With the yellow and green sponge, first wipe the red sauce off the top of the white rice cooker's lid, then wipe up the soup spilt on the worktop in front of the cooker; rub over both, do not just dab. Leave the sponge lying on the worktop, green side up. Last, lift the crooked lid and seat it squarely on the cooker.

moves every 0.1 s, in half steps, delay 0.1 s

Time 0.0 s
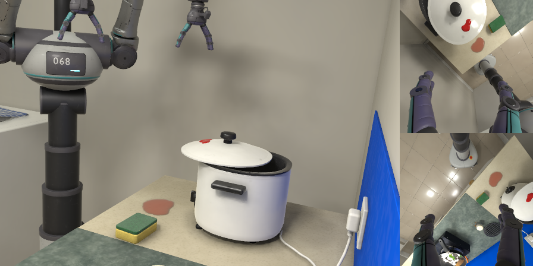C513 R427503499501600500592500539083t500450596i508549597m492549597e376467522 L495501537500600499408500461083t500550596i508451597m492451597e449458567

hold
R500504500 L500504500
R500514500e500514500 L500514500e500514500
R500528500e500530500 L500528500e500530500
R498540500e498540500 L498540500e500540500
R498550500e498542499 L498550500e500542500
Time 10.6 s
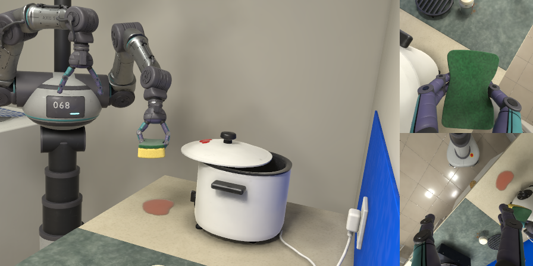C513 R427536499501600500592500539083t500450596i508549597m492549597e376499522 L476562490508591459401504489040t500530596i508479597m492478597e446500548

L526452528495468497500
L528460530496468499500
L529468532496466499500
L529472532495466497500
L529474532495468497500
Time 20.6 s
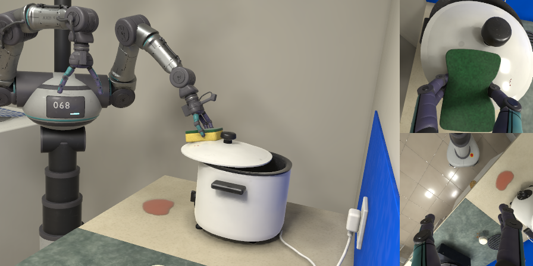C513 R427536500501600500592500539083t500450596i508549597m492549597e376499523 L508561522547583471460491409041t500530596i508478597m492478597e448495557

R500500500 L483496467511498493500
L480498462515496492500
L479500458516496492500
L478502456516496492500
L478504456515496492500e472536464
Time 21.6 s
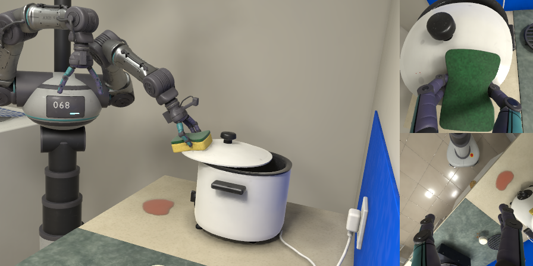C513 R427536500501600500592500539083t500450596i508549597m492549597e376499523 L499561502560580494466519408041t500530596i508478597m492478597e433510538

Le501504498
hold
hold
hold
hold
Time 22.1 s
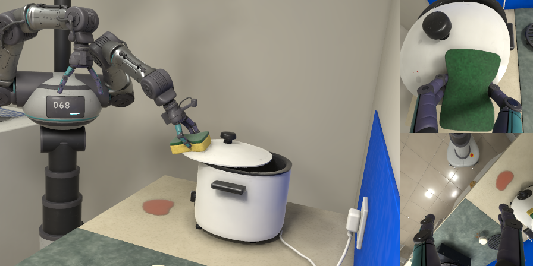C513 R427536500501600500592500539083t500450596i508549597m492549597e376499523 L498562501560580496467520408041t500530596i508478597m492478597e433511537

hold
hold
hold
hold
hold
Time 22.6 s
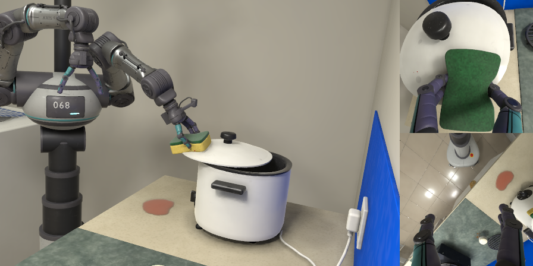C513 R427536500501600500592500539083t500450596i508549597m492549597e376499523 L499562501560580496467520408041t500530596i508478597m492478597e433511537

hold
hold
hold
hold
L503500503498502500500
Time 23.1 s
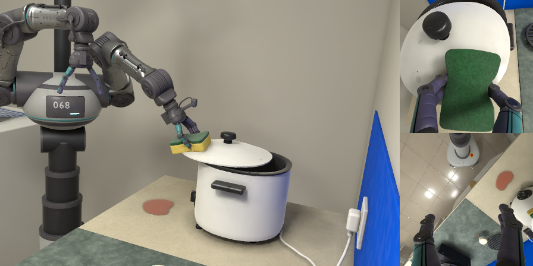C513 R427536500501600500592500539083t500450596i508549597m492549597e376499523 L499562501560580496467520408041t500530596i508478597m492478597e433511537

L504500509496502501500
L506496517493502504500
L511494526491502504500
L515494535487502505500
L517494541485504506500
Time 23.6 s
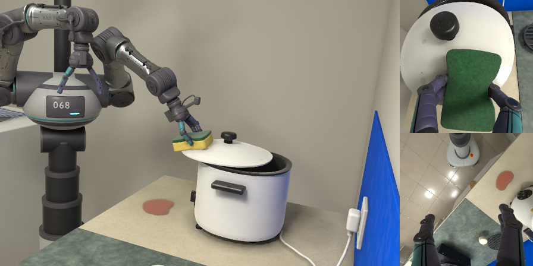C513 R427536499501600500592500539083t500450596i508549597m492549597e376499523 L500561505558581490465514407041t500530596i508478597m492478597e435507540

L520496545484504508500
L523498548482504509500
L523500550482504509500
L524502552484506508500
L523506548483504506500
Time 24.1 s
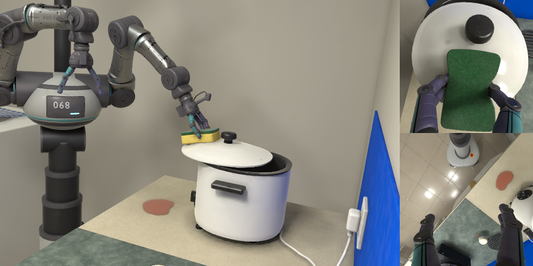C513 R427536500501600500592500539083t500450596i508549597m492549597e376499523 L506560518551582474461495408041t500530596i508478597m492478597e444497553

L522508544483504506500
L518508537487504507500
L514506530489502507500
L511504520493502504500
L507504513496502501500
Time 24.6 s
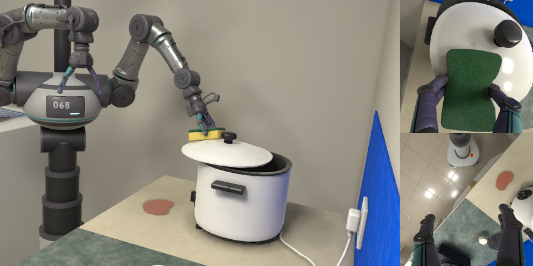C513 R427536500501600500592500539083t500450596i508549597m492549597e376499523 L511562528545581462458481411041t500530596i508478597m492478597e457493569

L503502505498500500500
hold
hold
hold
hold
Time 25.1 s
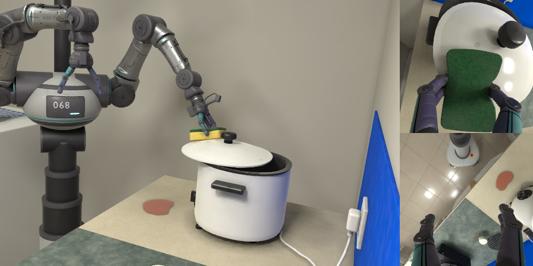C513 R427536500501600500592500539083t500450596i508549597m492549597e376499523 L511562529544581461458480411041t500530596i508478597m492478597e459493571

hold
hold
hold
hold
L499500496502500500500
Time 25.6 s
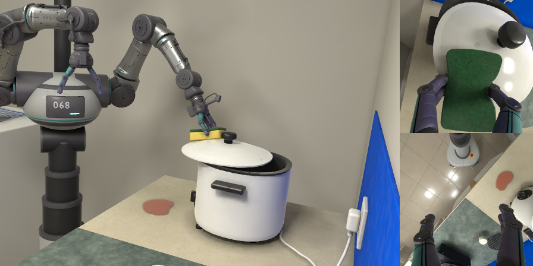C513 R427536500501600500592500539083t500450596i508549597m492549597e376499523 L511562529544581461458480411041t500530596i508478597m492478597e459493571

L497498488503500497500
L491496482507498496500
L487494472509496496500
L482494463513496495500
L481494457517496494500
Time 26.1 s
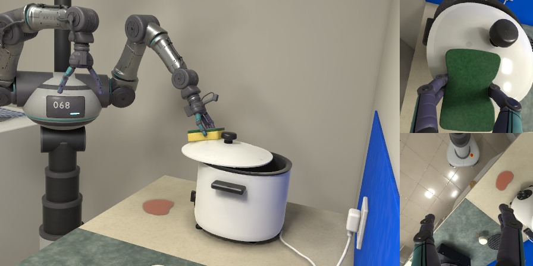C513 R427536500501600500592500539083t500450596i508549597m492549597e376499523 L509561524547582466459486410041t500530596i508478597m492478597e454493565

L478496454518496491500
L477498450518496491500e452530440
L474500449518496491500
L474502449518494491500
L477502450518496491500
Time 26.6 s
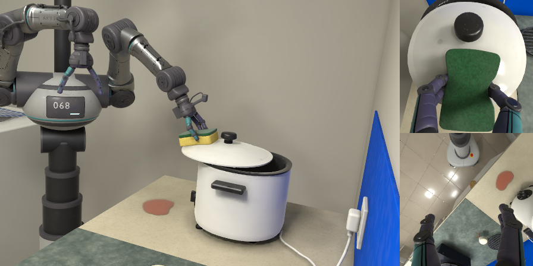C513 R427536500501600500592500539083t500450596i508549597m492549597e376500523 L503561511555582483463506407041t500530596i508478597m492478597e441500548

L480504454517496494500e482536463
L484506461515496494500e495528474
L488506468513498495500e499522482
L492504477507498496500e503516487
L497502486503498497500e502508493
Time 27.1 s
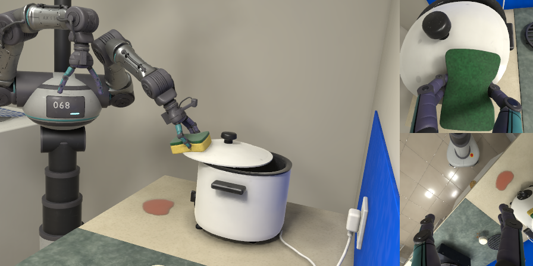C513 R427536500501600500592500539083t500450596i508549597m492549597e376499523 L498562500560580496467521408041t500530596i508478597m492478597e436509539

hold
hold
L500500500
hold
hold
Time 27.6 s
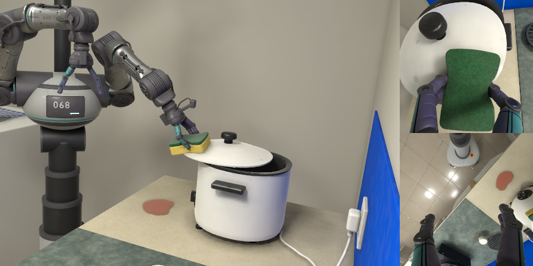C513 R427536500501600500592500539083t500450596i508549597m492549597e376499523 L498562499561579498467522408041t500530596i508478597m492478597e436510538

hold
hold
hold
hold
hold
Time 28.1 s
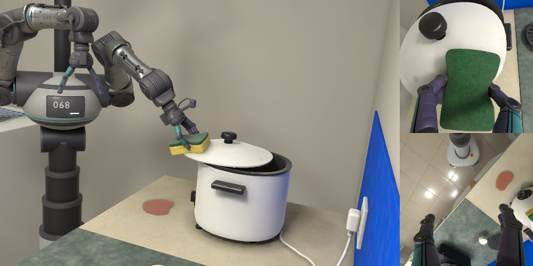C513 R427536500501600500592500539083t500450596i508549597m492549597e376499523 L498562499561579497467522408041t500530596i508478597m492478597e436510538

hold
hold
hold
L495492503500500502500
L491484504499500504500
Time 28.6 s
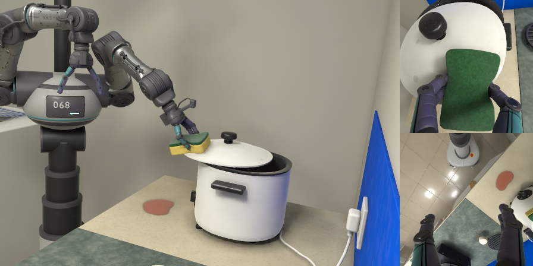C513 R427536500501600500592500539083t500450596i508549597m492549597e376499523 L498562499560580498467522408041t500530596i508478597m492478597e436510538

L485480508497500505500e505476519
L482480511498500507500e506472525
L478480512498502509500e503472528
L474480513498502509500e501472529
L469482514498500509500e497472530
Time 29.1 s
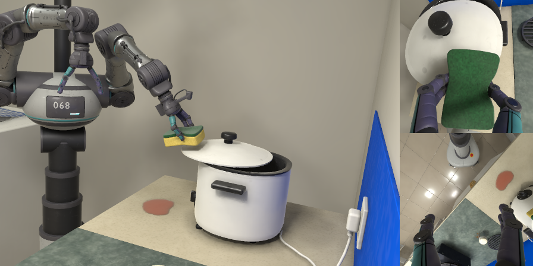C513 R427536499501600500592500539083t500450596i508549597m492549597e376500523 L493557502555583495465518408041t500530596i508478597m492478597e436504543

L467486515496500509500e493474529
L467492515496500509500
L467496515497500511500
L464504513495502512500
L464512513495502514500
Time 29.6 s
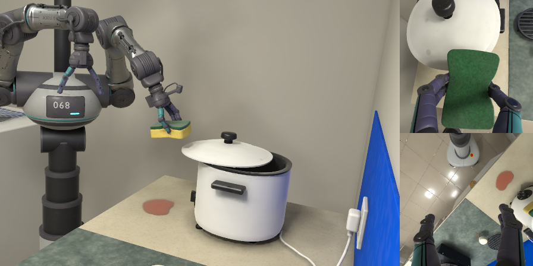C513 R427536500501600500592500539083t500450596i508549597m492549597e376499523 L484554505548588493464512408041t500530596i508478597m492478597e434498550

L468522510497500513500
L469532508495500514500
L470540506495500514500
L472546503495500512500
L475554500496502509500
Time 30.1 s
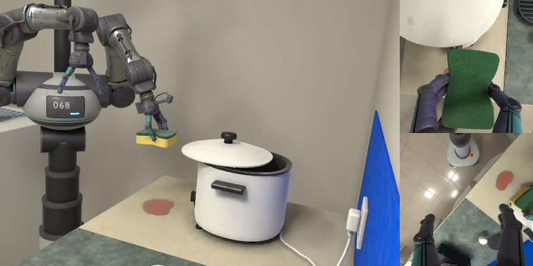C513 R427536500501600500592500539083t500450596i508549597m492549597e376499523 L475563508536592488462503407041t500530596i508478597m492478597e433496553

L479562499498502509500
L484566496
L490568492
L493568489
L495568489
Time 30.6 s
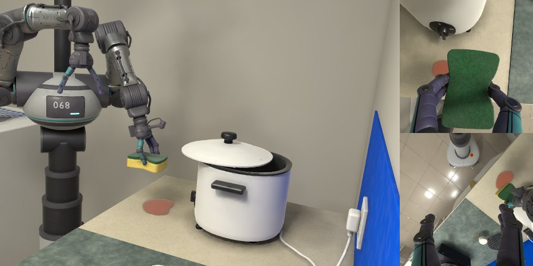C513 R427536500501600500592500539083t500450596i508549597m492549597e376499523 L471580506532594487461500408041t500530596i508478597m492478597e434501546

L497568488
L499566490
L499562490
L499556488
L499550490
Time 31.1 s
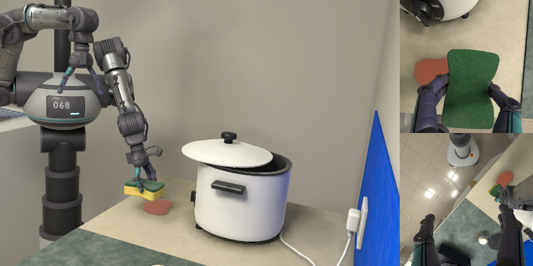C513 R427536500501600500592500539083t500450596i508549597m492549597e376499523 L470598503532594487461500408041t500530596i508478597m492478597e436513536

L498546492
L499542494
L499536496
L500532498
L498528499
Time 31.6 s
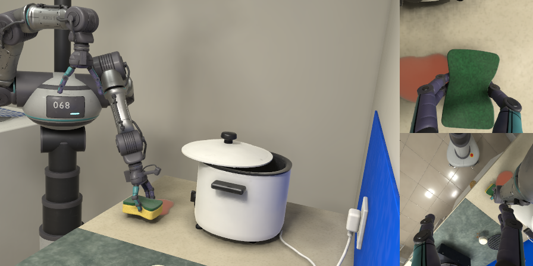C513 R427536500501600500592500539083t500450596i508549597m492549597e376499523 L470610501532594487461500408041t500530596i508478597m492478597e437523530

L498522499
L500514498
L500508500
hold
hold
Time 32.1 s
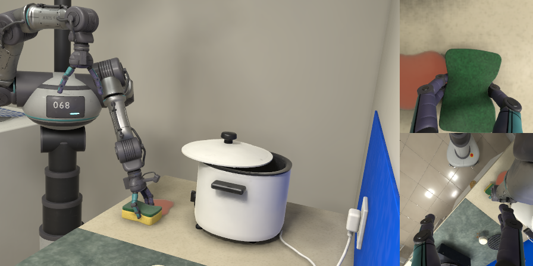C513 R427536500501600500592500539083t500450596i508549597m492549597e376499523 L470614501532594486461500408041t500530596i508478597m492478597e437527529

hold
L501502506
L504500509
L506500515
L509502518
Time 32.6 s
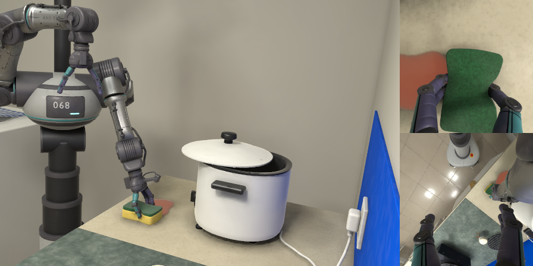C513 R427536499501600500592500539083t500450596i508549597m492549597e376499523 L470614502532594486461500408041t500530596i508478597m492478597e438527529

L509502520
L510500522
L510500524
L509502527
L509502529
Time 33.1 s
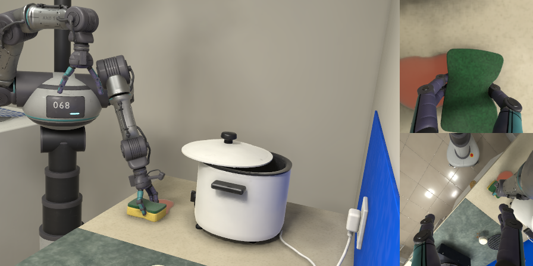C513 R427536500501600500592500539083t500450596i508549597m492549597e376499523 L473614507532594486461500408041t500531596i508479597m492478597e440525530

L512500530
L513502534
L513502536
L511502536
L511502536
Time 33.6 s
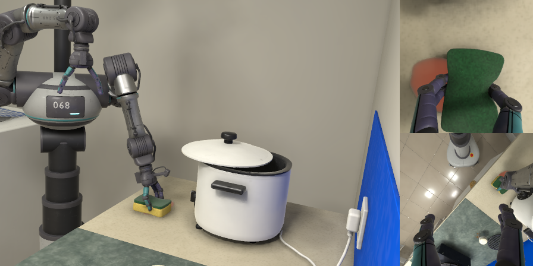C513 R427536500501600500592500539083t500450596i508549597m492549597e376499523 L476614515532594486461500408041t500531596i508479597m492478597e445523531

L513502536
L513502536
L513500536
L513500536
L513500534
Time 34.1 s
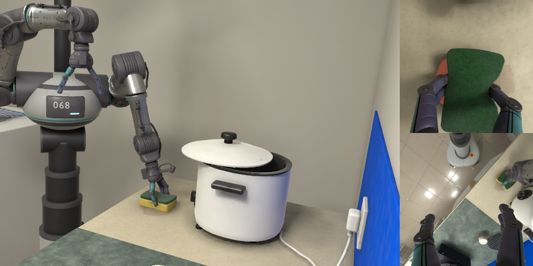C513 R427536499501600500592500539083t500450596i508549597m492549597e376499523 L479614524532594486461500408041t500531596i508479597m492479597e450521533

L510500532e514500505
L510500532
L510500530
L509500529
L508500525
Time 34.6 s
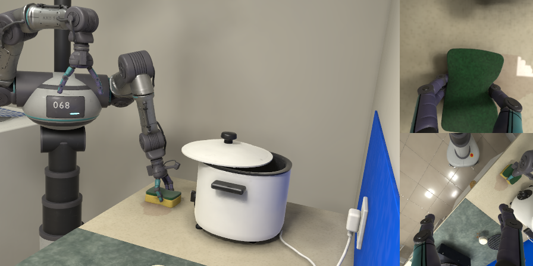C513 R427536500501600500592500539083t500450596i508549597m492549597e376499523 L482614532532594486461500408041t500531596i508479597m492479597e455520535

L508502523
L507502521500500500500
L506500517
L505500513
L504500509
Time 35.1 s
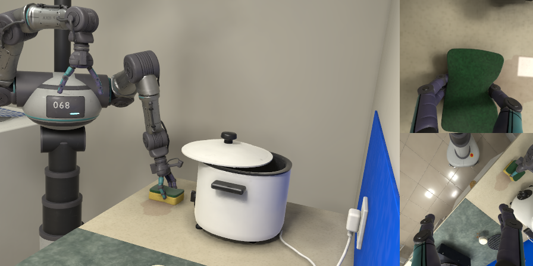C513 R427536500501600500592500539083t500450596i508549597m492549597e376499523 L484614537532594486461500408041t500531596i508479597m492479597e459520537

hold
hold
hold
L495502497
L490502492
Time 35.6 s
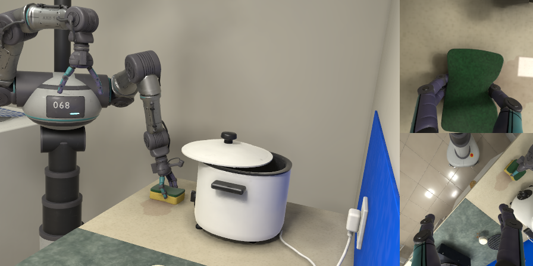C513 R427536500501600500592500539083t500450596i508549597m492549597e376499523 L484614538532594486461500408041t500531596i508479597m492479597e459520537

L488502486
L487502483
L486502479
L484502477
L485502473
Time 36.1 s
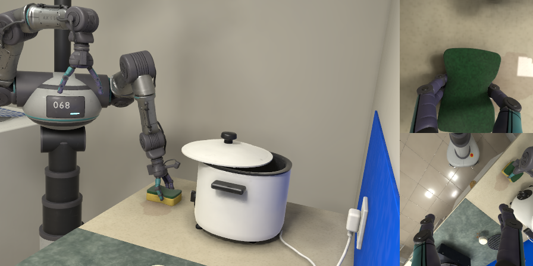C513 R427536500501600500592500539083t500450596i508549597m492549597e376499523 L481614534532594486462500408041t500529596i508478597m492477597e456521536

L484500471
L484500469
L485500467
L485500465
L483500465
